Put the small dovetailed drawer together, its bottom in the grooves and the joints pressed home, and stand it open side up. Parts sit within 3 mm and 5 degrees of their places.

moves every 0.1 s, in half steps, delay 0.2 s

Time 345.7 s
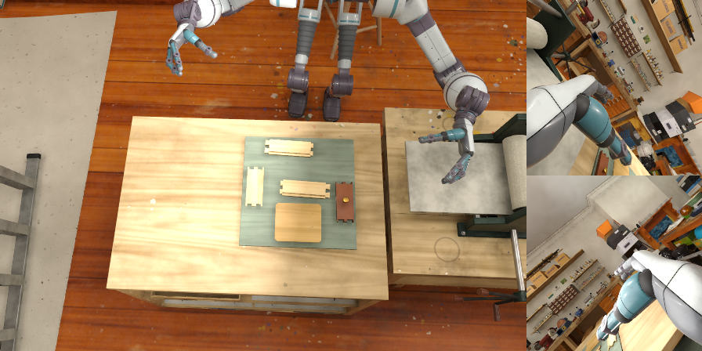C570 R441845484560503420424473441119t521487652i530630654m506630655e459930621 L635843391411504455454491589119t521513652i530370654m506370654e692923517

hold
R500498500 L500496500
R500490500e496488504 L500490500e500490500
R500480500e495476508 L500480502e500480502
R500472502e495466510 L500470502e500472502
R500464502e493462507 L500464502e500464502
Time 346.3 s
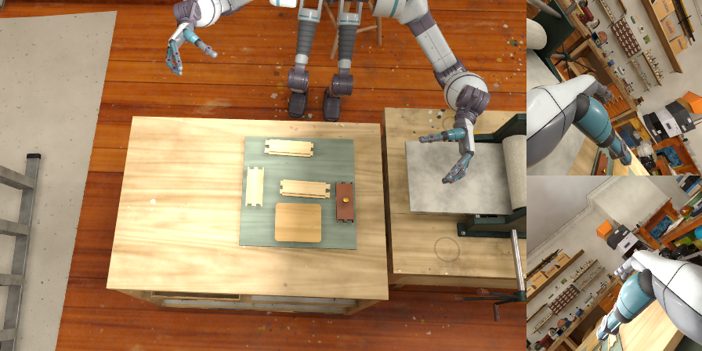C570 R441843484560503420424473441119t521487652i530630654m506630655e458928621 L635840391411504455454491589119t521513652i530370654m506370654e692921517

R500456500e492456505 L500456500e500458500
R500450500e490452503 L500448500e502452498
R500444500e486450501 L500442500e502450494
R500446500498500500500e488452499 L500446500498500500500e502452496
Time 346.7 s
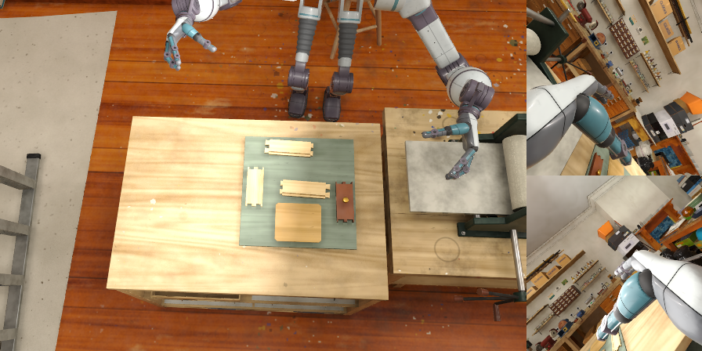C570 R441834484560503420424473441119t521487652i530630654m506630655e456919622 L634831392411504455455491589119t521513652i530370654m506370654e692912516

R500454500e492458499 L500454500e500456498
R500458500e494462500 L500458498e498460498
R500460500e496462498 L500460500e498460498
R500458500e496462498 L500458500e498458498
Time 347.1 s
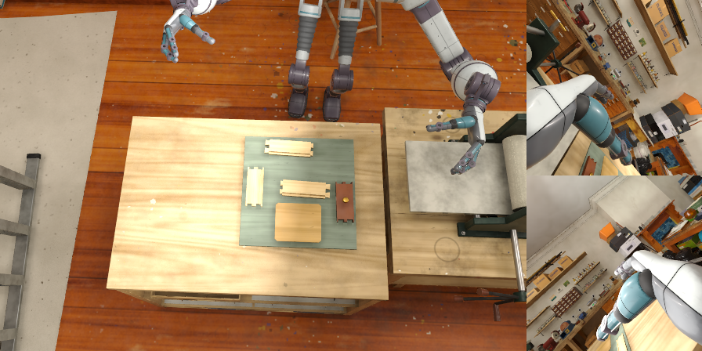C570 R441823485560502420424473441119t521487652i530630654m506630655e454910622 L635820392411503455455492589119t521513652i530370654m506370654e692902515

R500458500e498462498 L500458500e498460500
R500456500e496460498 L500454500e498456498
R500458500e498460498 L500456500e498458500
R500458500e498460498 L500456500e498458502
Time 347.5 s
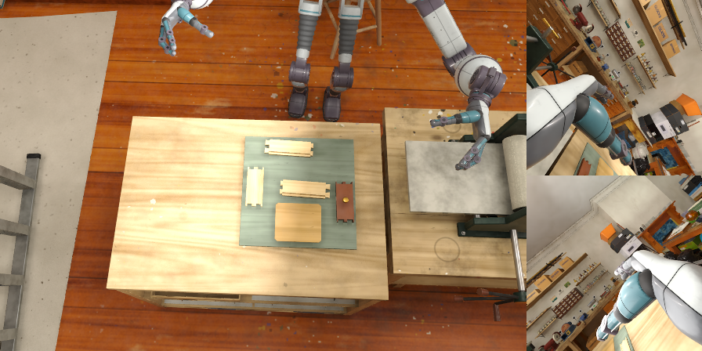C570 R441814485560502420424472441119t521487652i530630654m506630655e453901622 L634811392411503455455492589119t521513652i530370654m506370654e692893515

R500454500e498460498 L500454502e498456500
R500456502e500460498 L502456502e496456502
R500454502e500458498 L502454500e496456502
R500452500e498458498 L500452500e496452502
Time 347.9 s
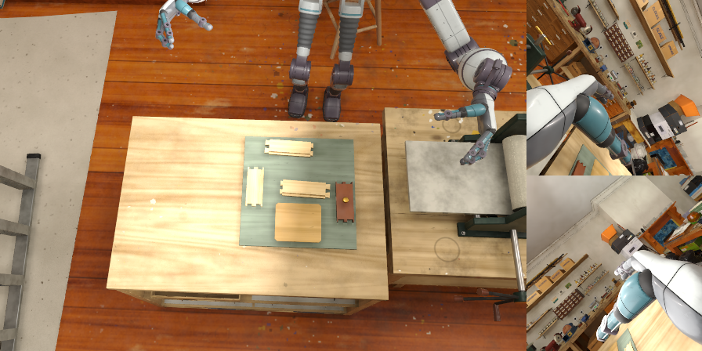C570 R441805485560502420424473441119t521487652i530630654m506630655e452893621 L634801392411503455455492589119t521513652i530370654m506370654e691884515

R500450500e498456496 L500448500e496450502
R500454500e502458498 L500454500500500500500e496452506
R500456502e504458498 L500454502e493452507
R500454502498500502500e504458498 L500452502e494452505
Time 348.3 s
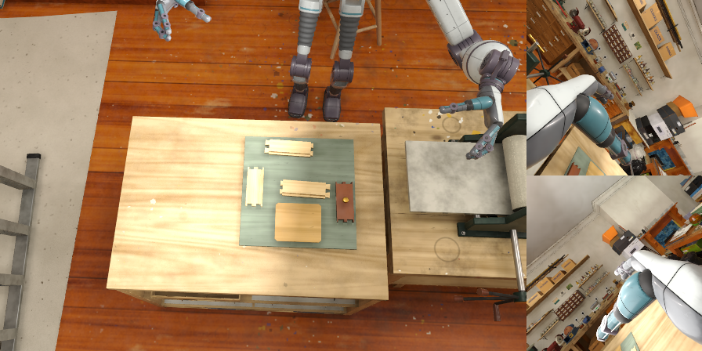C570 R441794485560502420424472441119t521487652i530630654m506630655e452884620 L635791392411503455455492589119t521513652i530370654m506370654e690874516

R500452502e502458496 L500452502e494450505
R500456500e502458496 L500456500e491452507
R500456500e502458496 L500456500e491452509
R500456500e502460496 L500456500e491450509
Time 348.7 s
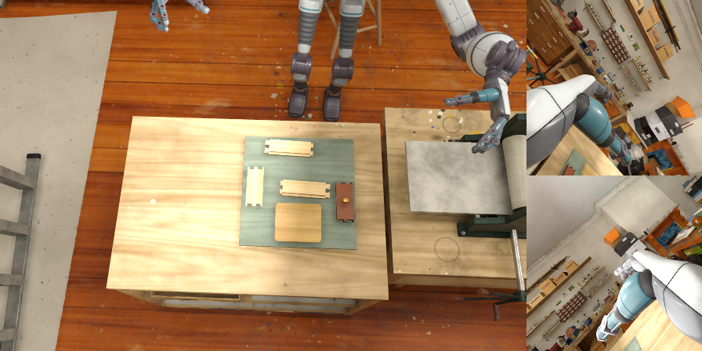C570 R441785485561501420424471442119t521487652i530630654m506630655e453875620 L635781392411503455455492589119t521513652i530370654m506370654e688864517

R500460500e502460496 L500460500e491452511
R500468500502502500500e506464498 L498468500e487456513
R500476500e510468501 L498480498e487460517
R500486498504500500500e506476500 L500490496e489470515
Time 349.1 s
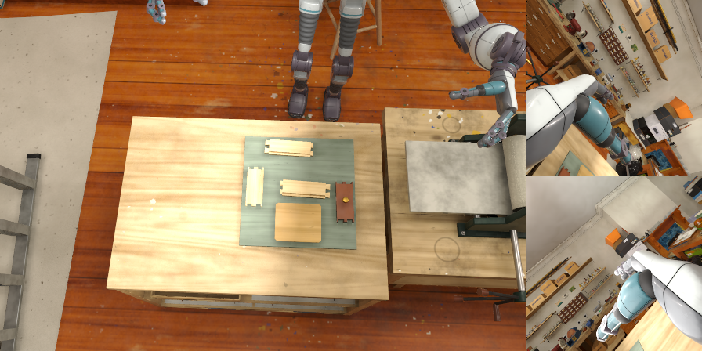C570 R441776485560502420424471442119t521487652i530630654m506630655e454867619 L635773392411503455455492589119t521513652i530370654m506370654e686854519

Re500484502 L500502496502500498500e493486509
R498506496504500498500 L498514496504500498500
hold
hold
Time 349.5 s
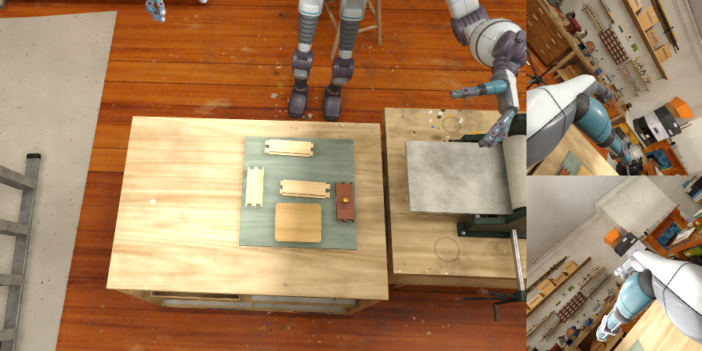C570 R441776484560503420424473441119t521487652i530630654m506630655e455864620 L634773391411504455455491589119t521513652i530370654m506370654e684850522

hold
hold
B501499500
B503496500
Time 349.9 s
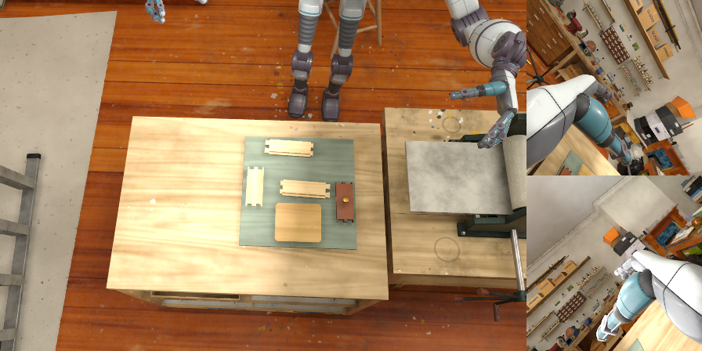C570 R441775484560503420424474441119t521487652i530630654m506630655e455864619 L634773391411504455455491589119t521513652i530370654m506370654e684850521

B507492501
B511486501
B515481502
B519476502
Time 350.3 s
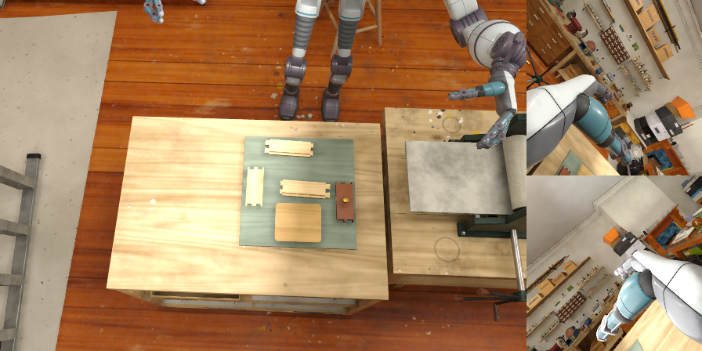C570 R439775482560503420424473441119t521487652i530630654m506630655e451864617 L632773390411504455455491589119t521513652i530370654m506370654e681850519

B522472503
B525469503
B527467503
B529465503
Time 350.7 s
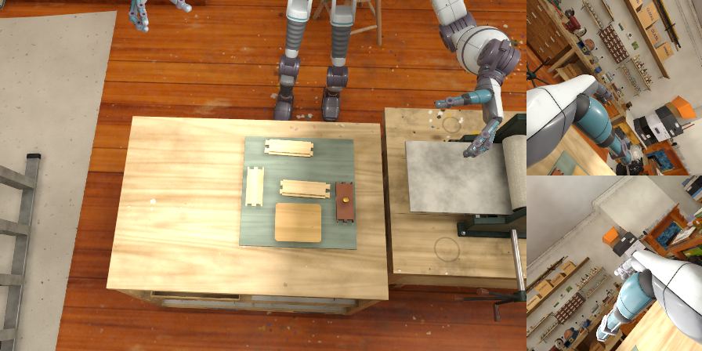C570 R427775474561503421424473441119t521487652i530630654m506630655e438864609 L621773383411504454454491588119t521513652i530370654m506370654e669850513

B530463503
B531462503
B531462503
B530462504
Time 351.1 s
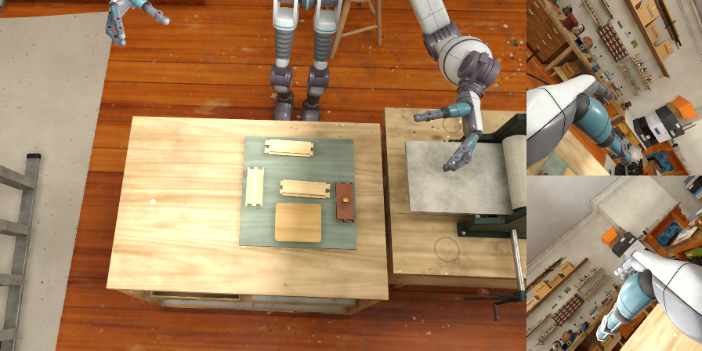C570 R411775462562503421425474440119t521487652i530630654m506630655e421864597 L605773373412504453453491588119t521513652i530370654m506370654e653850503

B529464504
B527467503
B524470502
B521473502
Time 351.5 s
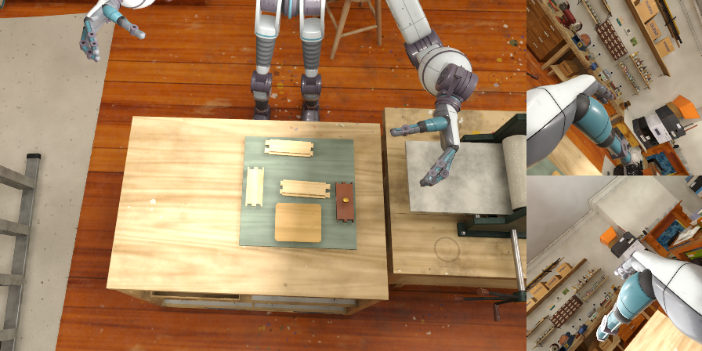C570 R395775450563503422425474439119t521487652i530630654m506630655e404864586 L590773363412504452452491587119t521513652i530370654m506370654e637850494

B519477502
B515481502
B511486502
B507491501
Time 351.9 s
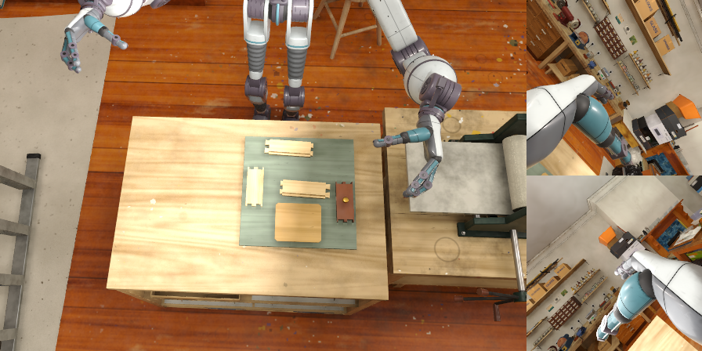C570 R384775443563503422426474439119t521487652i530630654m506630655e393864578 L580773356412504452452491587119t521513652i530370654m506370654e626850488

hold
hold
hold
L495510510500502496500t500497501i500503501m500503500
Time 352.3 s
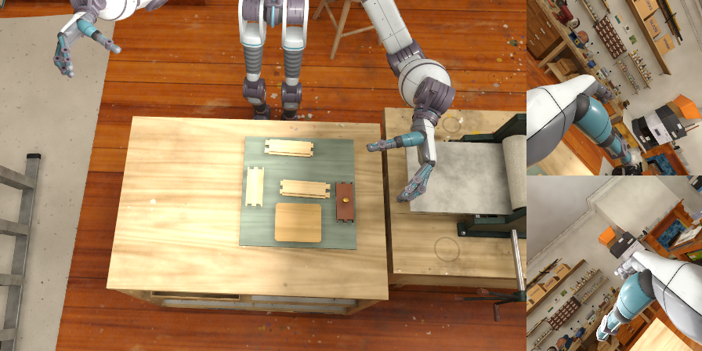C570 R382775441563503423426474438119t521487652i530630654m506630655e391864576 L578773355413504452452491587119t521513652i530370654m506370654e624850487

L483526517503504488500t500494501i500507501m500507500
L469546530504508478500t500490501i500510501m500510500
L462560545504510470500t500489501i500510500m500511500
L459572555507512466500t500489500i500510500m500511500
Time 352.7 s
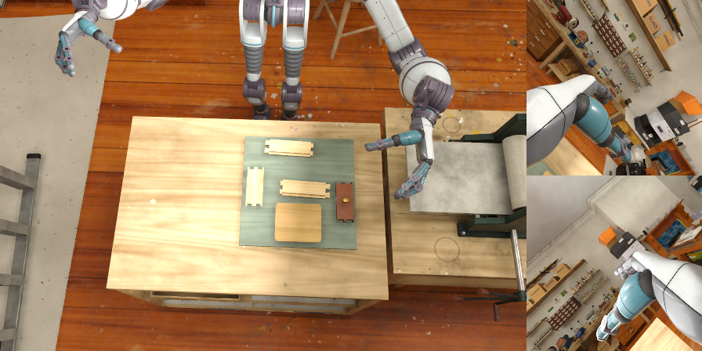C570 R382775441563503422426474439119t521487652i530630654m506630655e391864576 L575778359412512454453494588110t522507653i530378655m506376654e627850490

L457574557507514466500t500489500i500510500m500511500
L453574554507514464500t500497500i500502500m500501500
L451578554507514464500t500484500i500510500m500506500
L451578554507514464500t500499500i500501500m500502500
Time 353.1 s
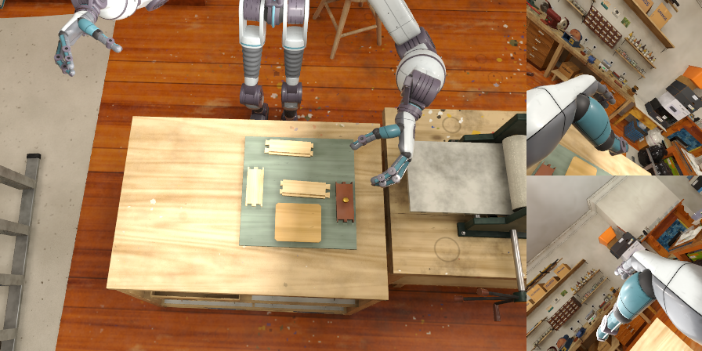C570 R383775441563503422426473439119t521487652i530630654m506630655e391864576 L567795371414535462460501592086t522495653i530389655m506388654e634849500

L453578554507514464500i500499500m500501500
L453576554507514464500t500488499i500509499m500507499
L451576554507514464500t500501500i500501500m500502500
L449576554507514464500
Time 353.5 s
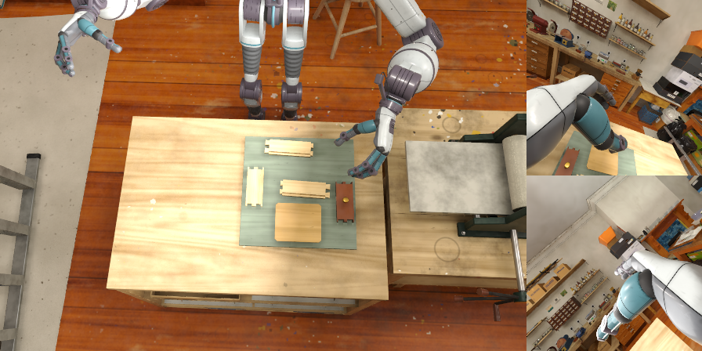C570 R382775441563503422426473439119t521487652i530630654m506630655e391864576 L557812383423558472470506595079t522490654i530392655m506391654e640847507

L449578554509514463500i500495500
L449580554509514465500
L451578554507514464500
L449580554507514464500
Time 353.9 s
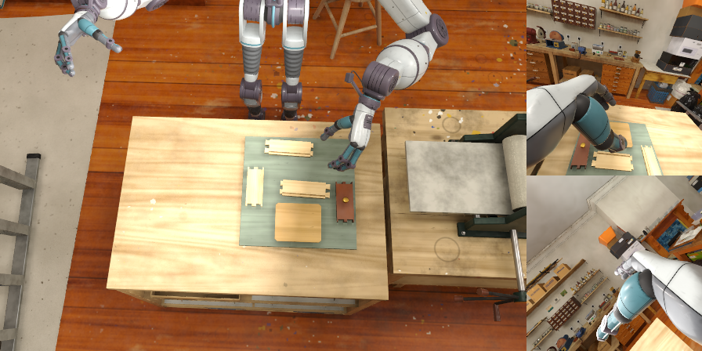C570 R382775441563503422426473439119t521487652i530630654m506630655e391864576 L547830395439577482481508598079t521491654i530392655m506392654e642845508

L449578554507512464500
L449580554507512464500
L449582554507514464500
L450582552507514464500
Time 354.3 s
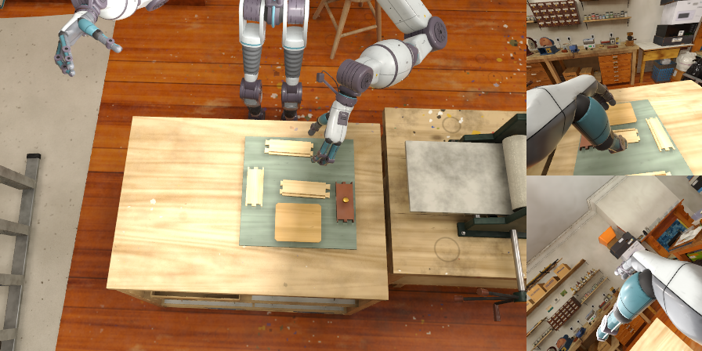C570 R382775441563503422426473439119t521487652i530630654m506630655e391864576 L538848407460591489491508599079t522492654i530392655m506392654e640847507

L450584550507514464500
L452588550509512465500
L456588547509512465500e456526476
L465584535506510470500e467520485
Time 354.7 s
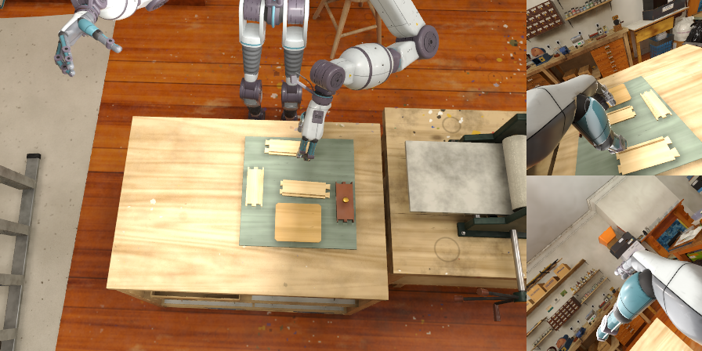C570 R382775441563503422426473439119t521487652i530630654m506630655e391864576 L529866418483599496502504600079t522492654i530392655m506392654e632852503

L478578522504508478500
L489558509
L498534504
L502512500500500500500
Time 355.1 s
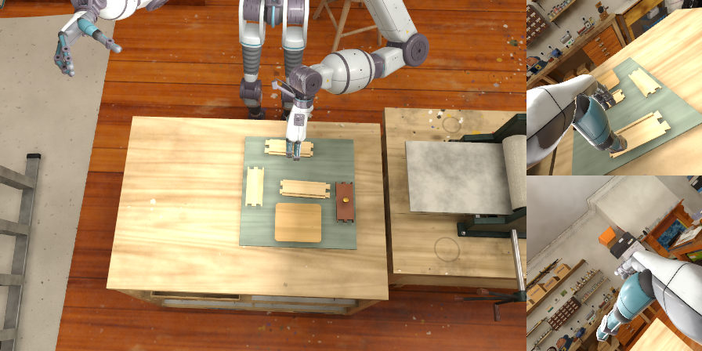C570 R382775441563503422426474438119t521487652i530630654m506630655e391864576 L524882424500600500508500600079t522492654i530392655m506392654e626856502

hold
hold
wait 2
L496524506
L491548511
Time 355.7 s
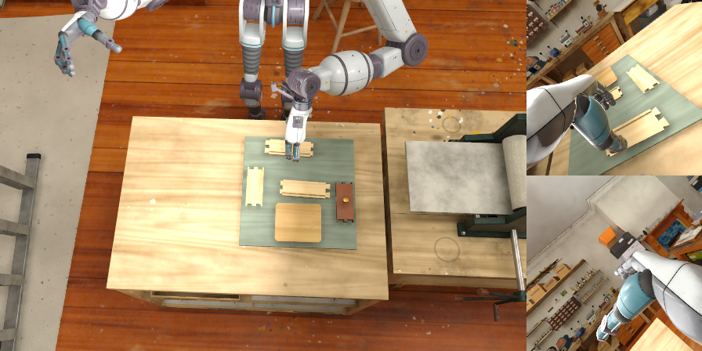C570 R382775441563503422426473439119t521487652i530630654m506630655e391864576 L524883424500600500508500600079t521492654i530392655m506392654e626856503

L489560515
L491552511
L493542507
L498532504e502502506
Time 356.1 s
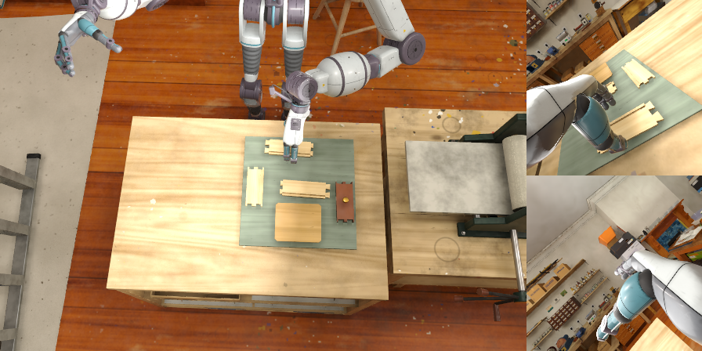C570 R382775441563503422426473439119t521487652i530630654m506630655e391864576 L522894426500600500508500600079t521492654i530392655m506392654e625859507

L500522500
L502520498
L500514500
L500512500
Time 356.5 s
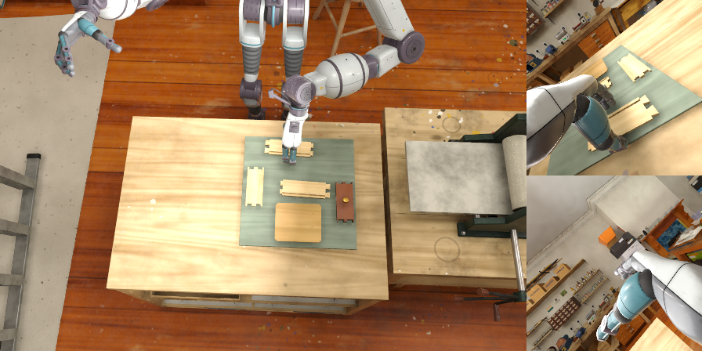C570 R382775441563503422426473439119t521487652i530630654m506630655e391864576 L522900426500600500508500600079t522492654i530392655m506392654e625860509

hold
L500510502
Lm500499501
hold
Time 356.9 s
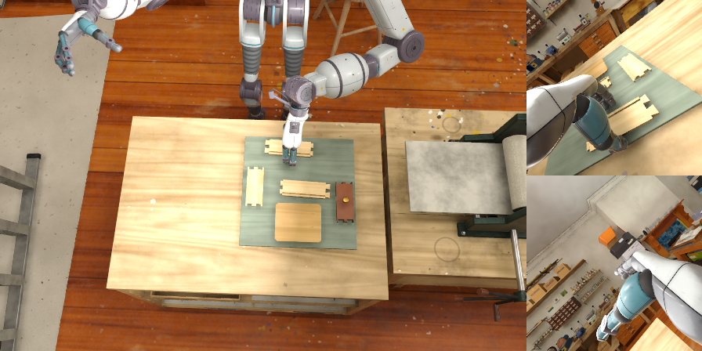C570 R382775441563503422426473439119t521487652i530630654m506630655e391864576 L522900426499600498508502600079t521492654i530392655m506393654e625860510

Lt500499499i500502500m500501500
L500504500t500496499i500505500m500505500
L500498500t500496500
Lt500499500i500505500
Li500505500m500505500
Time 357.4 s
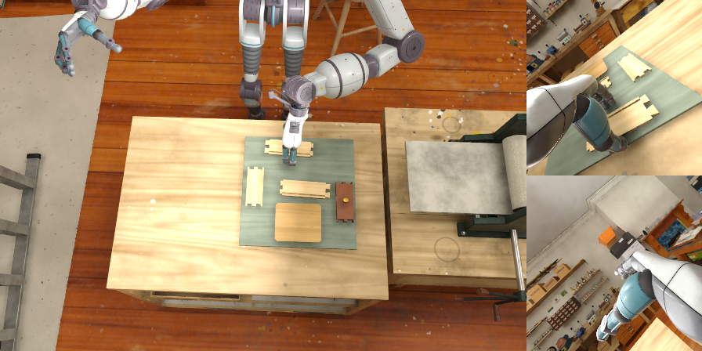C570 R382775441563503422426474439119t521487652i530630654m506630655e391864576 L522900426500600499508501600074t522490653i530395654m506396654e625860509

Lt500502500i500505500m500505500
Li500505500
L500498502i500505500m500505500
Li500505500m500504500
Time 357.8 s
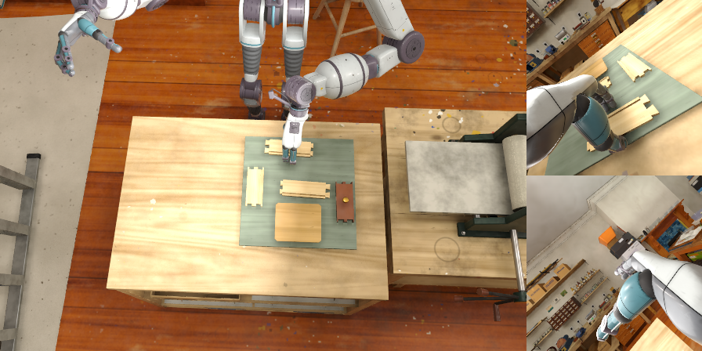C570 R382775441563503422426473439119t521487652i530630654m506630655e391864576 L522900426500600500508500600069t521491653i529400654m506401654e625860509

L500498500i500505500m500504500
Li500505500m500504500
Li500505500m500504500
L500498500i500505500m500504500
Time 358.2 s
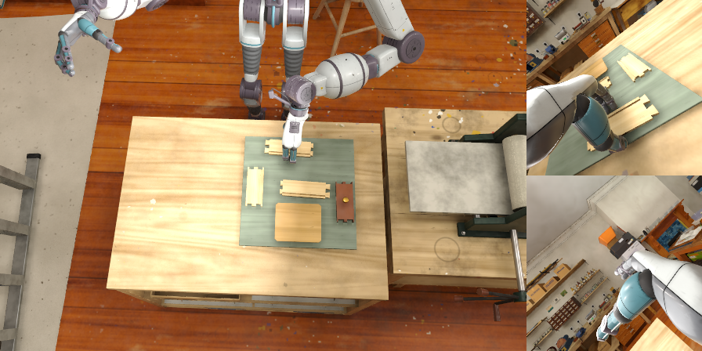C570 R382775441563503422426473439119t521487652i530630654m506630655e391864576 L522899426500600500508500600064t521491653i529406655m506406654e625860509

Li500505500m500504500
Li500505500m500504500
Li500505500m500504500
L500500500i500505500m500504500
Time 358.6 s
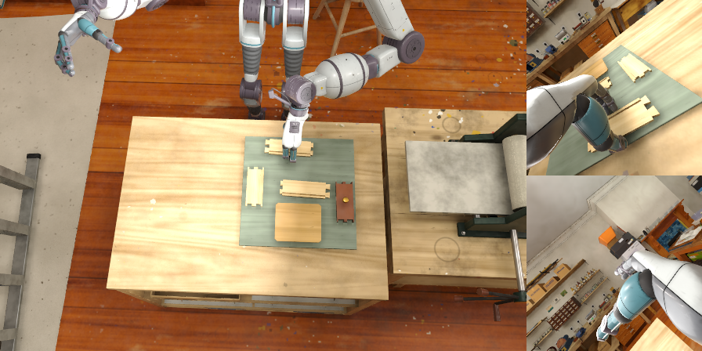C570 R382775441563503422426473439119t521487652i530630654m506630655e391864576 L522899426500600500508500600059t522491653i529412655m506411654e625860509

Li500505500m500504500
Li500505500m500504500
Li501500500m500504500
Lm500504500
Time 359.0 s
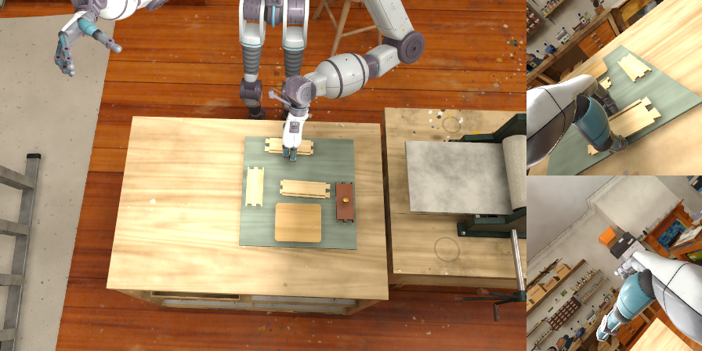C570 R382775441563503422426473439119t521487652i530630654m506630655e391864576 L522899426500600500508500600054t522492653i529417655m506416654e625860509

Li500498500m500504500
Lt500492500i500504499m499500500
Lt500489500i500506499m500500499
Lt500489500i500506499
Lm501503500
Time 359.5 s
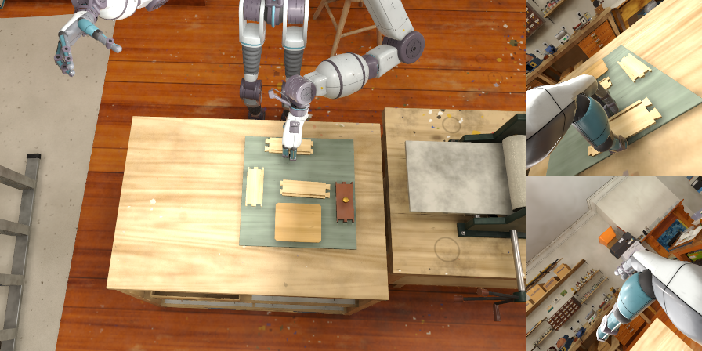C570 R382775441563503422426473439119t521487652i530630654m506630655e391864576 L522899426500600500508500600051t522490653i530418654m505419654e625860509

Lt500491499i500504499m500503500
Lt500491499i500505499m500504500
Lt500491499i500506499m500504499
Lt501491500i500506500m500504500
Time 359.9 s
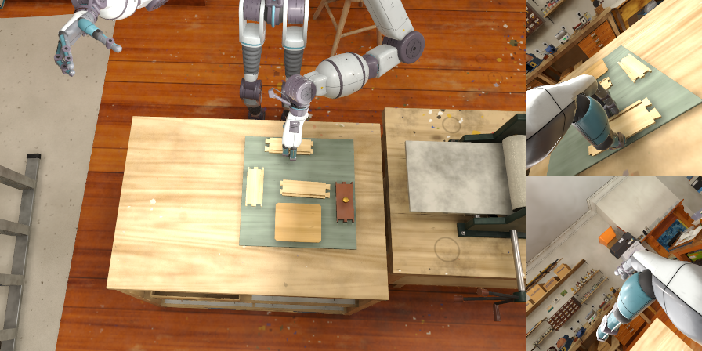C570 R382775441563503422426473439119t521487652i530630654m506630655e391864576 L522898426500600500508500600040t521482653i530422654m506420654e625860509

Lt501490499i500505499m500504499
Lt501489499i500506499m500504499
Lt501488499
hold
Lt501486499i499507498m500505499
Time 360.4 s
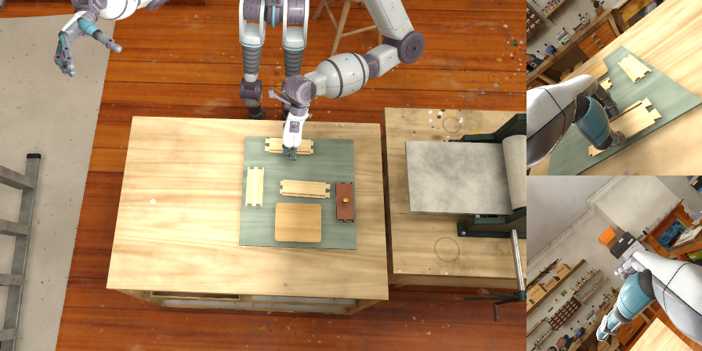C570 R382775441563503422426473439119t521487652i530630654m506630655e391864576 L522898426499600500508501600038t521481653i530425654m506422655e625860509

Lt501485498m500505498
Lt501484498i500508497
L500504500t501483498i500509497m500506498
L500498500t501482498
L500490500t501481498i500510497
L500482500t502480497m500507497
L500474500t502480497i500511496
L500472500t502479497i499512496
